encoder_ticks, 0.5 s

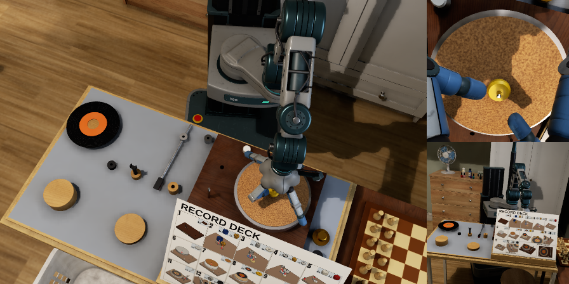R joints -46 47 8 121 0 50 50, 493 112 877, 1 0 -100, 63 -78 1, 45, tips 0 -32 128, 124 0 138, 0 32 128, -124 0 138. Torso joints 527. Base. Camera 950 -46 2053, -45 -2 -89, -7 100 1
1524,2585,2142,3430,2051,2617,2615,45,0,-32,128,124,0,138,0,32,128,-124,0,138,527,0,0,2048

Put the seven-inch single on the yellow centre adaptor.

1526,2583,2132,3422,2051,2637,2616,49,0,-38,135,124,0,138,0,38,134,-124,0,138,527,0,0,2048
